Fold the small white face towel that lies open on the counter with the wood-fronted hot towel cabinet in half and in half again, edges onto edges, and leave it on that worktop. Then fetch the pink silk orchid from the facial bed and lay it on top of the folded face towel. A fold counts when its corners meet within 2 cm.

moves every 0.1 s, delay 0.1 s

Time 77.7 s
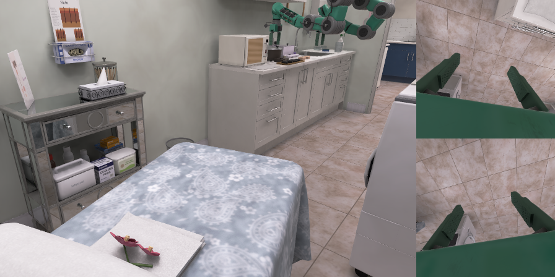C522 R726542871500600500566500575104e782514804 L631541850500600500566500575104e673500769

hold
B505501499
B516504496
B531507491
B545509488
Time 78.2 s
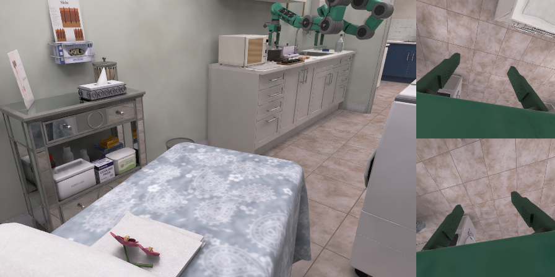C522 R724542873500600500566500575104e780515805 L628541853500600500566500575104e671500770

B553510486
B555511485
B549510486
B540509489
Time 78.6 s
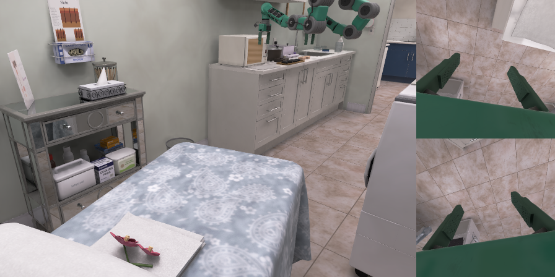C522 R708542886500600500569500572104e762515814 L611541870500600500569500572104e652500784

B527506493
hold
hold
hold
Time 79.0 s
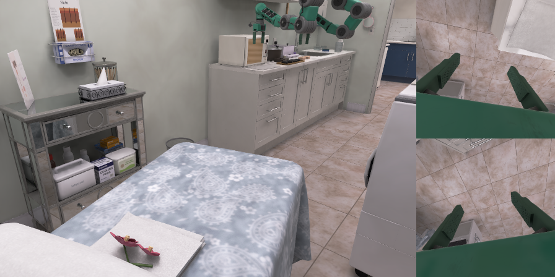C522 R701542891500600500571500571104e752514820 L604541877500600500571500571104e641500792

hold
hold
hold
hold
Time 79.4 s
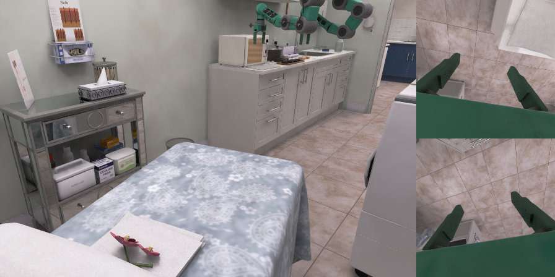C522 R702542890500600500571500571104e753514819 L605541876500600500571500571104e642500792

R490505519500500500488 L506505508500500500488
R479510538499500501477 L511510517501500499477
R473511549 L514513523
R473511549499500501465e471503542 L514512522501500499465
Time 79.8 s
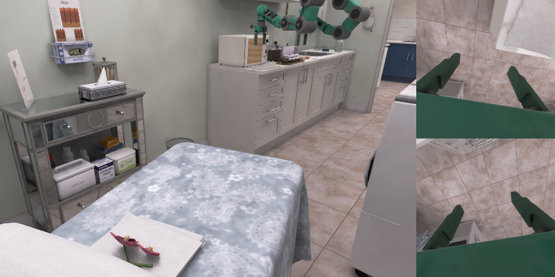C522 R696545900499600499571501571104e748516826 L608543880501600501570499571104e642500793

R474512548500500501500e473499540 L515513521
R474511549500500501463e474498541 L514513521501500499460e501500509
R474511549500501502500 L514513522
R473511549500501502468 L514513521502500499466
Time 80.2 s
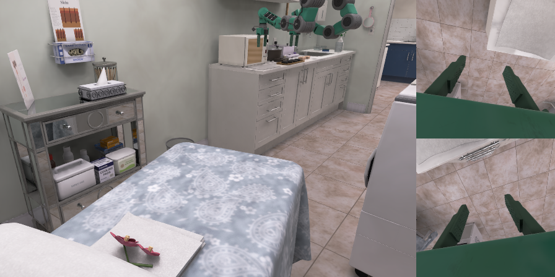C522 R686549919499600497571503571073e736516843 L614549889502600501571498571075e643501799

R473512549e475497542 L515513522e502501506
R473511549501500501475 L514512521501501499472
R474512548500500502500 L514512521501501499500
R475511546 L514512520
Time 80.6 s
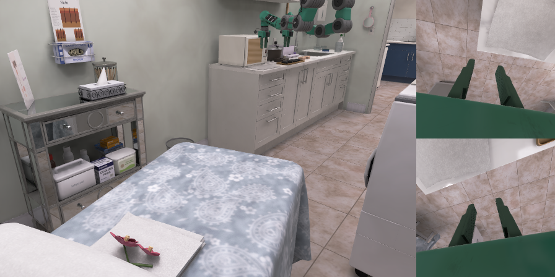C522 R676554936498600496571504570041e726515861 L619553896503600503571496571044e644500805

R484507530 L509508513501500499500
hold
hold
hold
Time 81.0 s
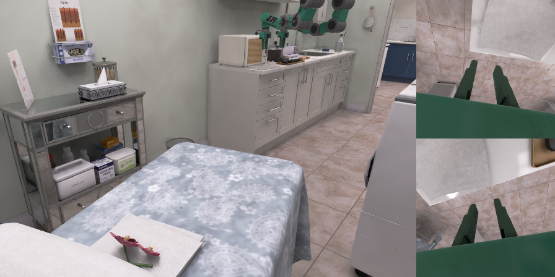C522 R670557949497600496571505570034e720512872 L622557902504600504571495570034e644499809

hold
R500501501 L500501500
R500506500 L500506500e500506499
R500513500e500511500 L501513500e500514500
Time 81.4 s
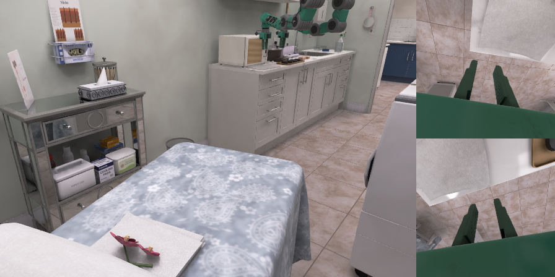C522 R670557949496600496571505570034e720512872 L622557902504600504571495570034e644499808

R500520500e500519500 L500520500e500521500
R500525500e500524500 L500524500e500525500
R500530500e500528500 L500530500e500527500
R500530500e500527500 L500530500e500527500
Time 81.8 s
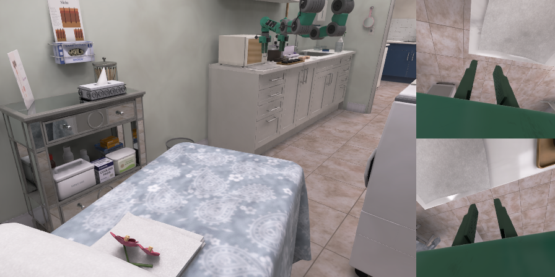C522 R670566949496600496571505570034e720519871 L622566902504600504571495570034e644507808

R500527500e500526500 L500528499e500526499
R500524500e500525500 L500524500e500525499
R500524500e500524500 L500524500e500525500
R500524500e500524500 L500524500e500524500
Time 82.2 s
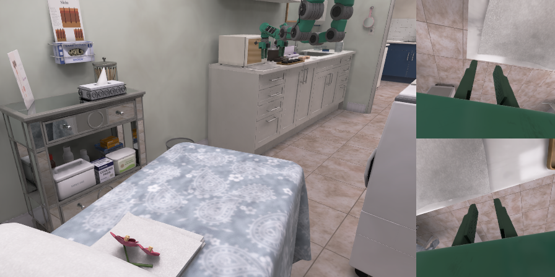C522 R670577949496600496571505570034e720530871 L622577902504600504571495570034e645517808

R500524500e500524500 L500524500e500524500
R500523500e500524500 L500523500e500524500
R500523500e500524500 L500523500e500524500
R500523500e500523500 L500522500e500523500
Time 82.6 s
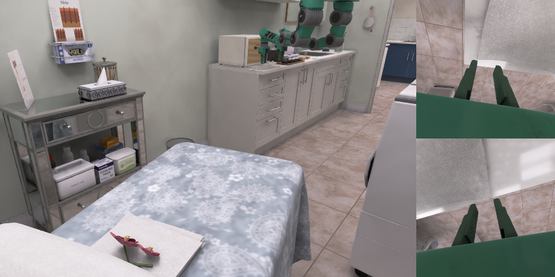C522 R670587949496600496571505570034e720540871 L622587902504600504571495570034e645527808

R500521500e500522500 L500520500e500522500
R500514500e500518501 L500514500e500518500
R500507500 L500507501
hold
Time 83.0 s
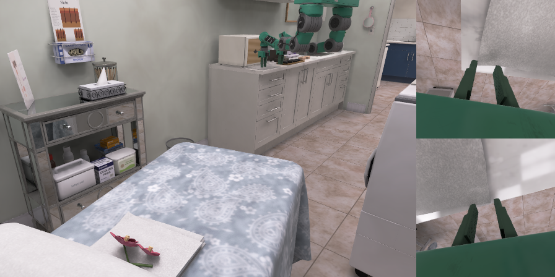C522 R670594949496600496571505570034e720548871 L622594902504600504571495570034e644536808

hold
hold
L500501499
hold
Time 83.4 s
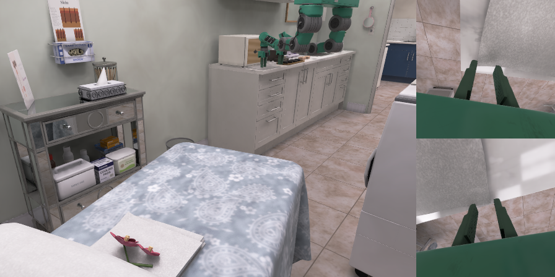C522 R670594949496600496571505570034e720549871 L622594902504600504571495570034e644536808

R499503500 L499503499500499500500
R497509500500499500500 L499510497500498500500
R495514499500498500500 L498515496500498500500
R496513499 L498513496
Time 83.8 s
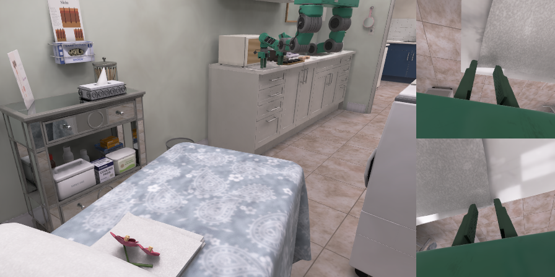C522 R669596949496600496570505571034e720550871 L622596901504600504570495571034e644538808

R498510500 L499510498
R500507501 L500509500
R500507500500500500492 L501508501500500500493
R500507498 L502506501
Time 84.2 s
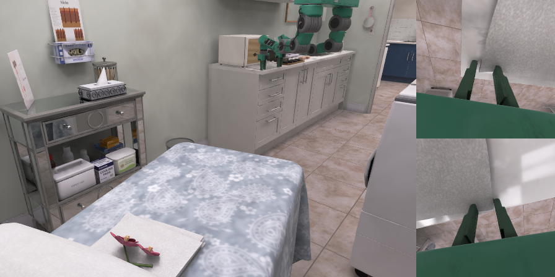C522 R668599949496600497570505572034e719551871 L622600901504600504570494572033e644540807

R499508496499500500490 L503507501499500500487
R498508495 L504507500
R498508494499500500490 L503507500499500500490
R498508493499500499490 L503507499499500501490
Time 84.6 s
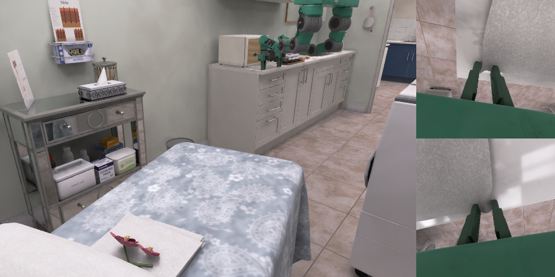C522 R667600949496600497570505571022e719551871 L623600902504600505570494572020e645539808

R498508493499500499490 L503507499499500501490e501505501
R498508493499500500492 L503507500499500500492
R499507494499500500495 L503507499499500500495
hold
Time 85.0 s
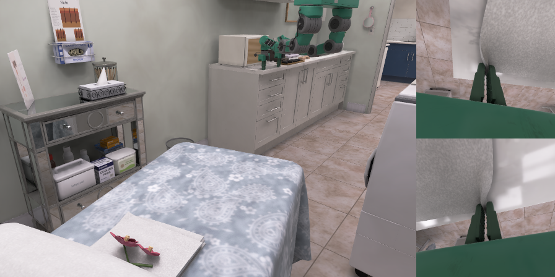C522 R666601947495600497570505571006e719553870 L624601904503600505570494571004e645540808

hold
L501506497
hold
R501505496500500499490 L501505496
R505494493501500499500 L505494492499499501500e503507495
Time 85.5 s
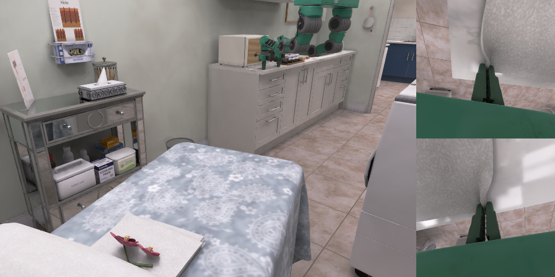C522 R666601947496600497570505571005e719553870 L624601904503600505570494572003e645540809

R510480488502499499500 L509480487498499503500e507509493
R514468487504499499500e505498492 L512468485499500504500e509503490
R514463488504500499500 L512463487499500504500
R514462488504500501500 L512462487500500504500
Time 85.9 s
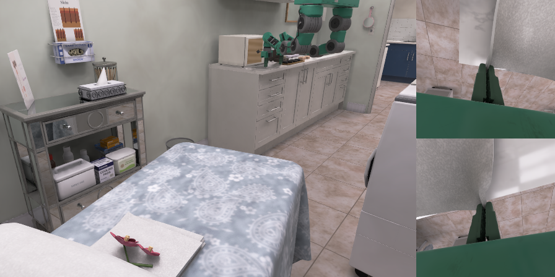C522 R670592943497600501569502572004e721553866 L627592899499600504569498572003e648543806

R515461485504500502500 L514460485501500504500
R517460484504500503500 L517459484502500504500
R517458484504500503500 L517458484503500504500
R517459484504500504500 L517459484504500505500
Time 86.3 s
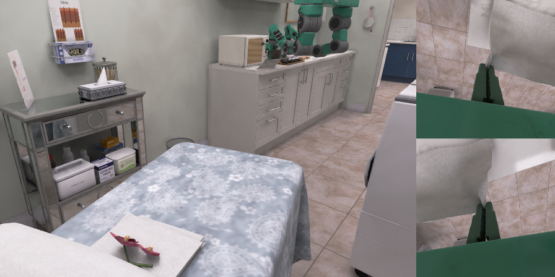C522 R676576937493600507569500572004e726552860 L633576893494600506569500572003e652542801

R517464484504500504500 L517464484504500505500
R512477489 L512476488
R506489495501500501500
L500498500500500501500
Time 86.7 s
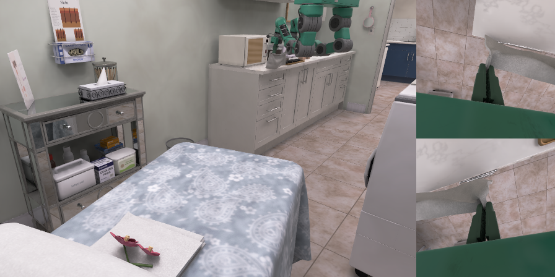C522 R682564931489599511569500572004e730549854 L639564887489599511569500572003e655540795

hold
hold
hold
hold
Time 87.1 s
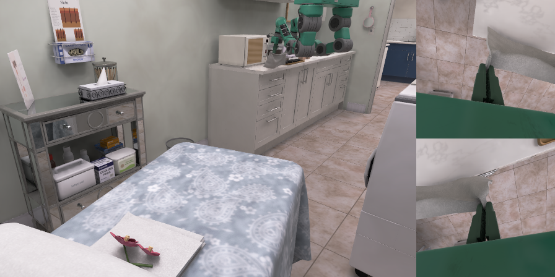C522 R682564931488599511569500572004e731549854 L639564888488599511569500572003e656540795

hold
hold
hold
hold
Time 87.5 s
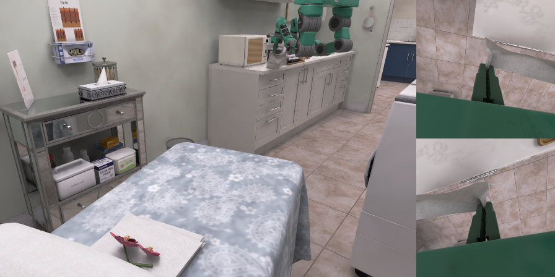C522 R682564931488599511569500572004e731549854 L639564888488599511569500572003e656540795

hold
hold
hold
R500502501 L500502500
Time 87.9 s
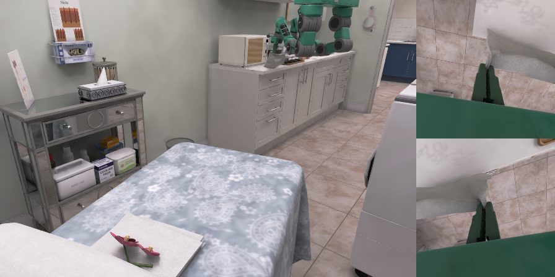C522 R682564931488599511569500572004e731549854 L639564888488599511569500572003e656540795

R499514502500501499500e502500497 L499514501499500499500
R497526505499501499500e501503497 L497526504498500498500
R491530510497501497500e494504508 L491530509497500496500e494504508
R484525517496500496500 L484524516496500495500
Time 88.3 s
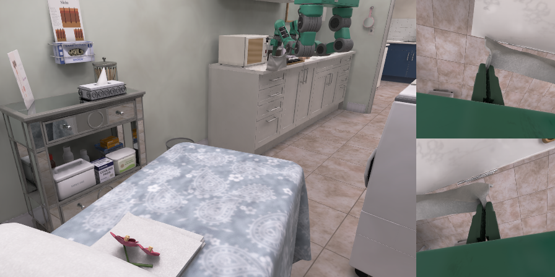C522 R681571933490599510570500572004e731549853 L638571889490599509569500572003e655542795

R475512524496500495500 L475513524496500495500
R471505528496500495500 L471506529496500495500
R469500530497500496500 L469501530497500496500
R469500530498500498500 L468499530498500497500
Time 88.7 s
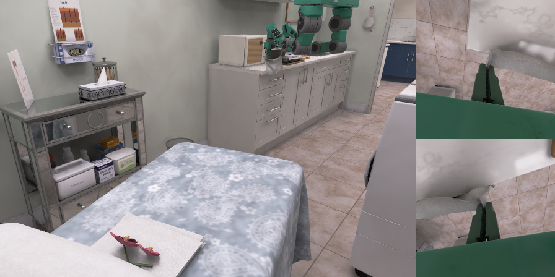C522 R671576942497600503570500572004e723546864 L628576898497600503569500572003e650537805

R471500529499500498500 L470500528498500498500
R472501527499500499500 L472501527
R475507524499500499500 L476507524499500499500
R479516520 L479516520
